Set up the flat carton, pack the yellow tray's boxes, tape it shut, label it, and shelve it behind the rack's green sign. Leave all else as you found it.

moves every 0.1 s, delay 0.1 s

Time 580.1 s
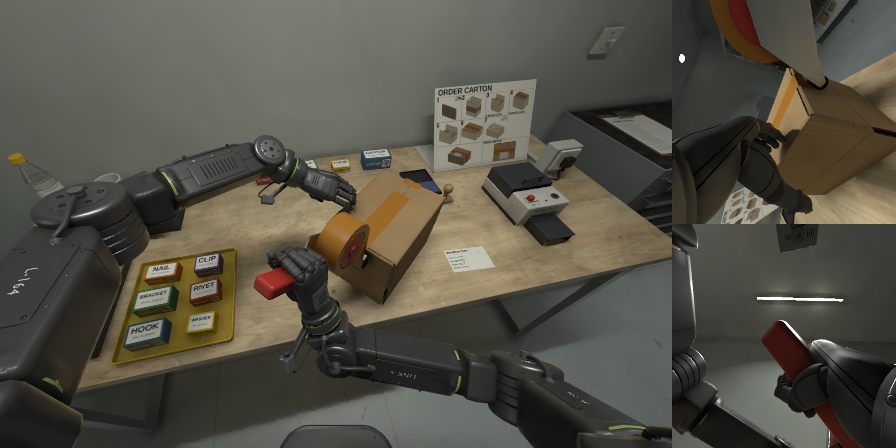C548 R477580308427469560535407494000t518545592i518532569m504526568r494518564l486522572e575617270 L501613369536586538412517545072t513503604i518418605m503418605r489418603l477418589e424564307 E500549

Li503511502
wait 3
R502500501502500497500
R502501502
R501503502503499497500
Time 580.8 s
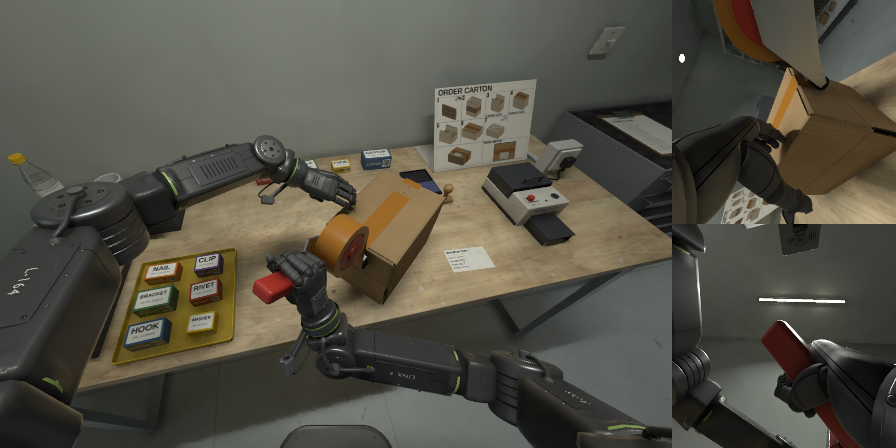C548 R477581307427469560534406494000t518545592i518532569m504526568r494518564l486522572e575617270 L501613369536586538412517545072t513503604i518418605m503418605r489418603l477418589e424564307 E500549

R501503502
R502504501
R503504501 Li503512501
hold
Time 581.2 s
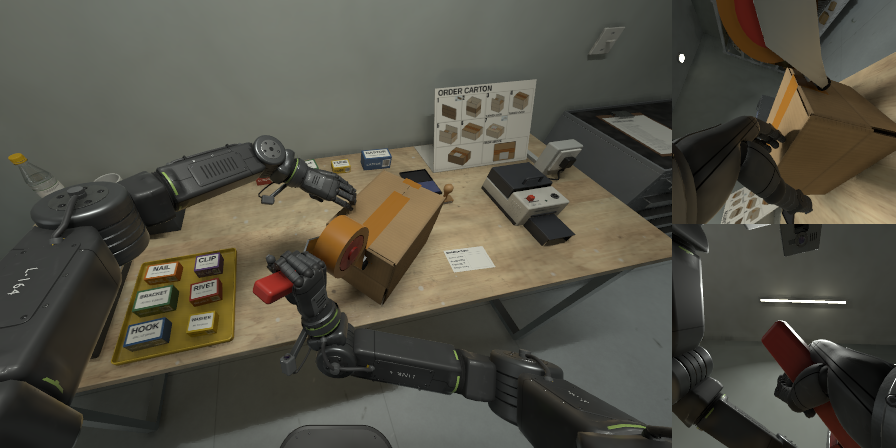C548 R477583308426469560534406493000t518545592i518532569m504526568r494518564l486522572e575617270 L501613369536586538412517545072t513503604i517418605m503418605r489418603l477418589e424564307 E500549

hold
hold
hold
R502498503501500499500
R503496504500500500500
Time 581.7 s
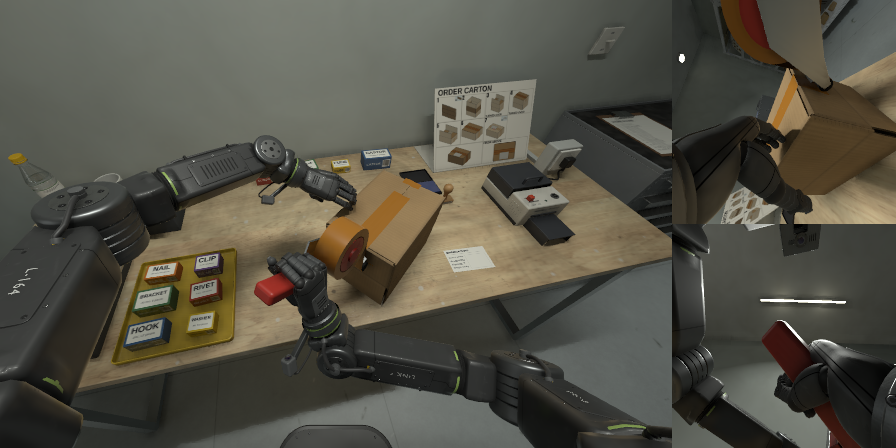C548 R477583308426469560534406493000t518545592i518532569m504526568r494518564l486522572e575617270 L501613369536586538412517545072t513503604i517419605m503418605r489418603l477418589e424564307 E500549

R504494505498499502500
R506493506496499503500
R507496507495499503500 Li503511502
R507500508495499503500
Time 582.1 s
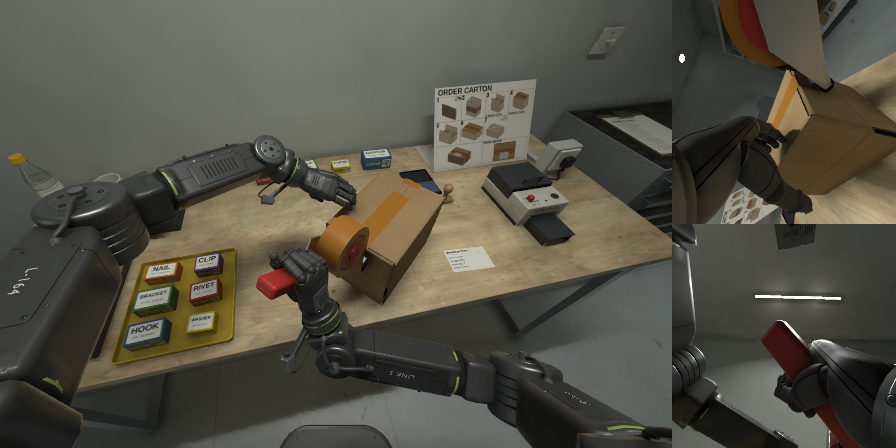C548 R478581309428469562538407498000t518545592i518532569m504526568r494518564l486522572e574618269 L501613369536586538412517545072t513503604i518419605m503418605r489418603l477418589e424564307 E500549

R507505509495499503500
R507507509495500503500
R508508509495500503500
R508506508495500503500
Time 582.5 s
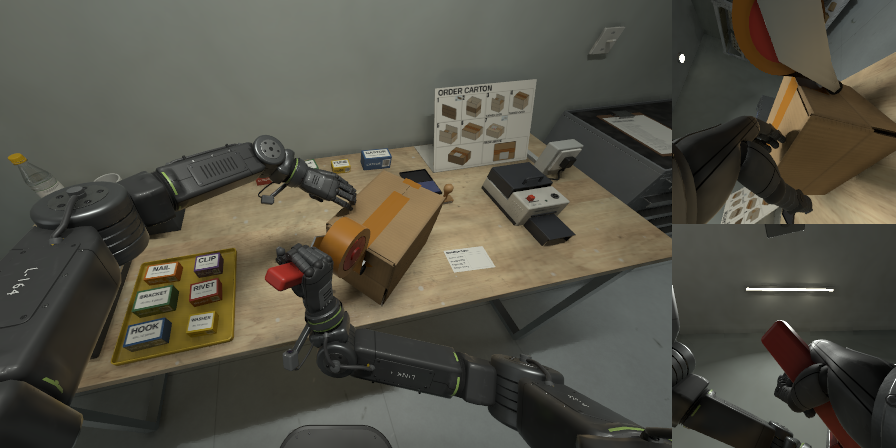C548 R480584312429470563542410505000t518545592i518532569m504526568r494518564l486522572e574618268 L501613369536586537412517545072t513503604i518419606m503418605r489418603l477418589e424564307 E500549

R507502507495500503500
R504498505495500503500
R501495502495500504500
R499493499495500504500
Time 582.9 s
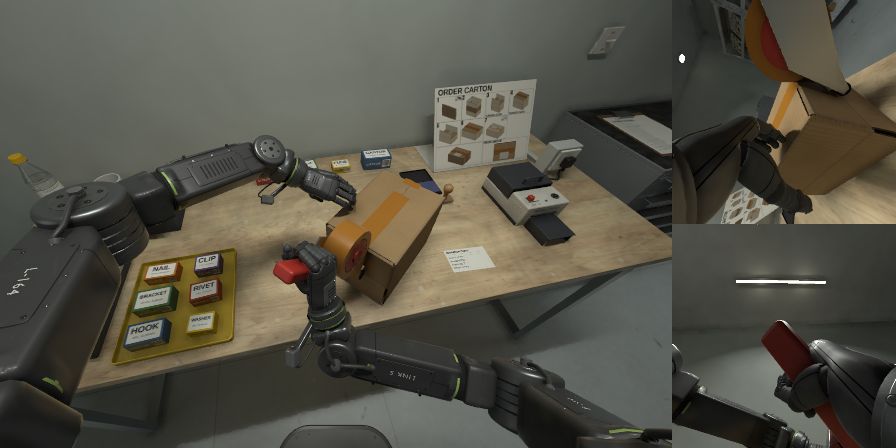C548 R482584314430470565547412510000t518545592i518532569m504526568r494518564l486522572e574619267 L501613369536586537412517545072t513503604i518419606m503418605r489418603l477418589e424564307 E500549

R499493498495501503500
R499494498496501502500 Li504510501
R500496498
hold
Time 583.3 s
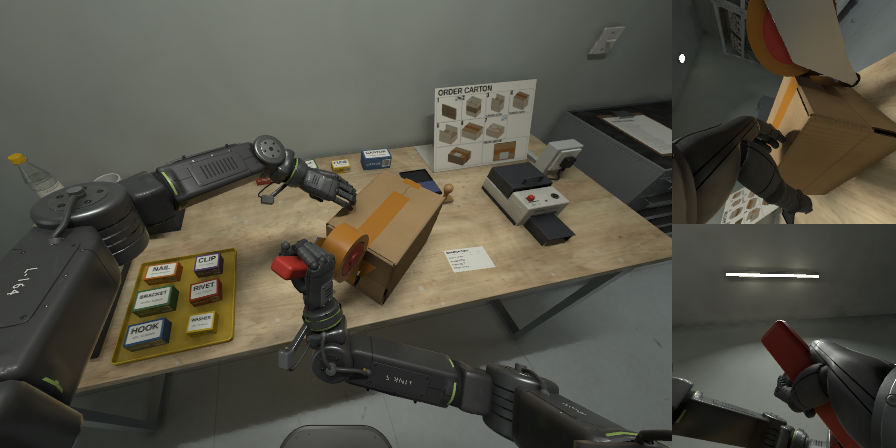C548 R481582314432471567551415515000t518545592i518532569m504526568r494518564l486522572e572620266 L501613369536586538412517545072t513503604i518419605m503418605r489418603l477418589e424564307 E500549

hold
R501499500
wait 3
Li503510501
hold
hold
R502501501499500499500
R502503502499500500500
R503506502498500501500
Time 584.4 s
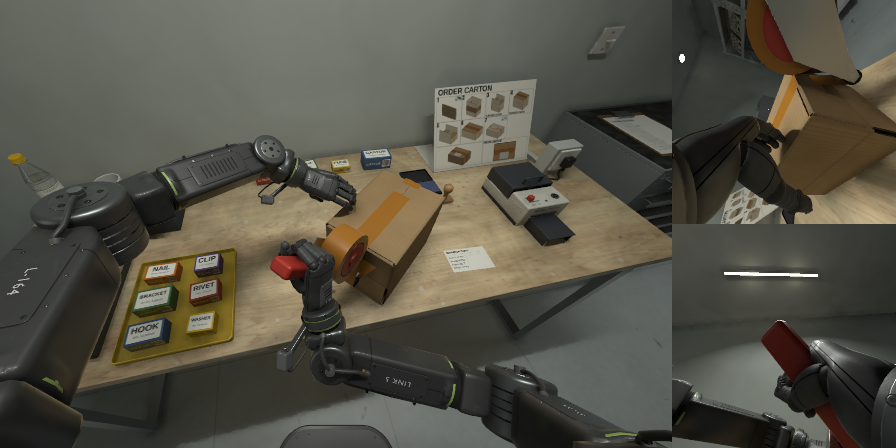C548 R481582313432471567551415516000t518545592i518532569m504526568r494518564l486522572e572620265 L501613369536586538412517545072t513503604i518418605m503418605r489418603l477418589e424564307 E500549

R502508502497500502500
R502510502496500502500
R502510502496500502500
R502509501497500501500
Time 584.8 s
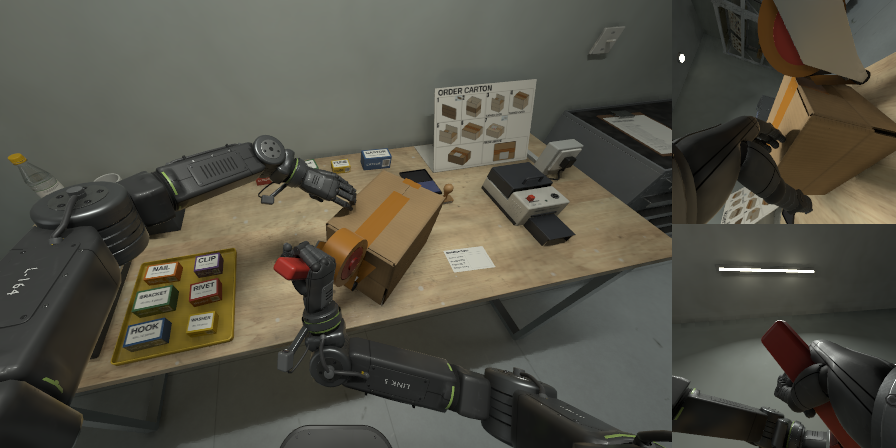C548 R482585314433472569554418519000t518545592i518532569m504526568r494518564l486522572e571621264 L501613369536586538412517545072t513503604i518418605m503418605r489418603l477418589e424564307 E500549

R502507500498500501500 Li503510502
hold
R501501500
hold
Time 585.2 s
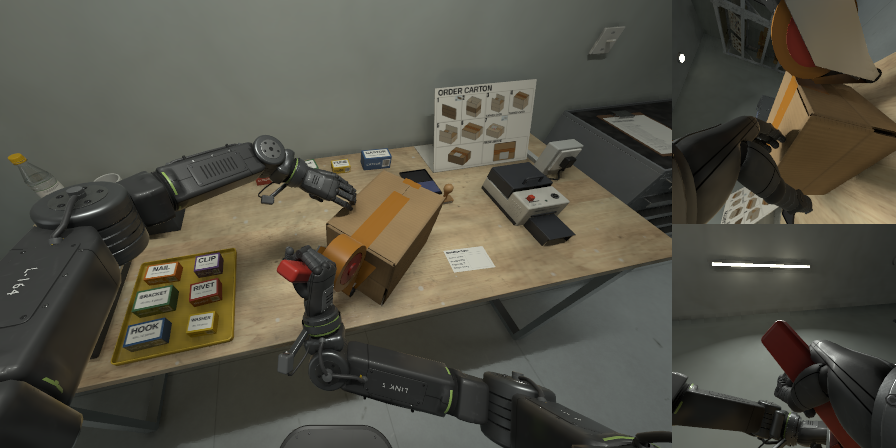C548 R482587314433472569555419521000t518545592i518532569m504526568r494518564l486522572e571621263 L501613369536586538412517545072t513503604i518418605m503418605r489418603l477418589e424564307 E500549

hold
R502499501499500500500
R503499502497500501500
R505499504494500504500
R506499505492500505500
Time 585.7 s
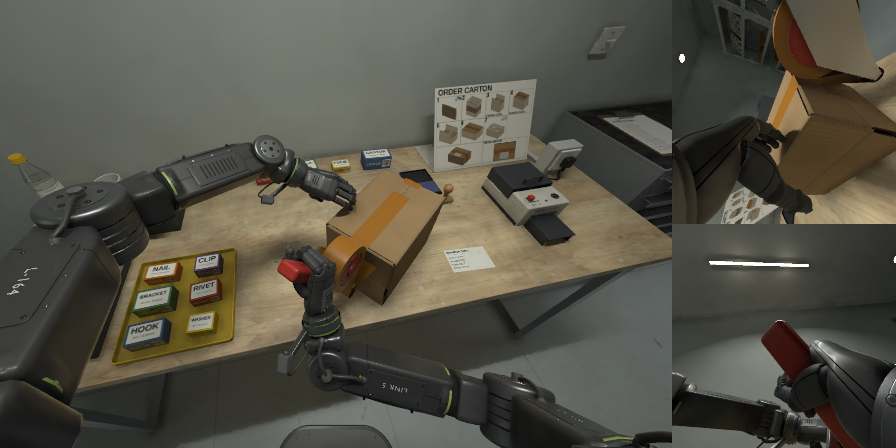C548 R482588315434473570557421523000t518545592i518532569m504526568r494518564l486522572e570622262 L501613369536586538412517545072t513503604i518418605m503418605r489418603l477418589e424564307 E500549

R506499506490500507500
R506499507490500507500
R506500506491500506500
R505500505494500504500
